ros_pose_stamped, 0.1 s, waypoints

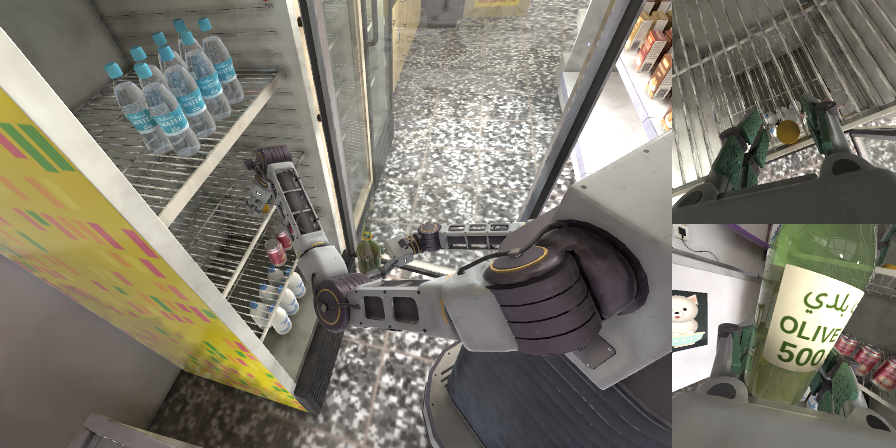R 493 274 837, 13 99 -8, 99 -13 0, 70. L 758 489 1032, 42 32 -85, 61 -79 1, 54. Camera -35 524 1731, 62 -21 -75, -46 -88 -14
right_pose: {position: {x: 0.4933, y: 0.2741, z: 0.8370}, orientation: {x: -0.553, y: -0.486, z: -0.510, w: 0.446}}
right_gripper: {position: 0.0696}
left_pose: {position: {x: 0.7584, y: 0.4893, z: 1.0320}, orientation: {x: -0.910, y: -0.311, z: -0.262, w: 0.085}}
left_gripper: {position: 0.0542}

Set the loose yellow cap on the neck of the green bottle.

right_pose: {position: {x: 0.4932, y: 0.2736, z: 0.8383}, orientation: {x: -0.552, y: -0.486, z: -0.511, w: 0.445}}
right_gripper: {position: 0.0577}
left_pose: {position: {x: 0.7583, y: 0.4891, z: 1.0322}, orientation: {x: -0.910, y: -0.308, z: -0.265, w: 0.087}}
left_gripper: {position: 0.0153}
